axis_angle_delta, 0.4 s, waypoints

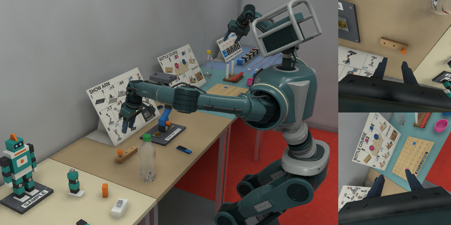R 440 -443 405, 52 -25 -82, -74 -61 -29, 58. L 587 348 160, 28 -2 -96, -4 100 -3, 40. Base. Camera -256 1430 861, 46 -78 -42, -86 -51 0

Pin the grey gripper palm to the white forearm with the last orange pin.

right position: 0.0 0.0 0.0
left position: 1.4 3.4 -7.0; rotation: 0.33 0.94 0.04 4.7
base: 0.0 0.0 0.0
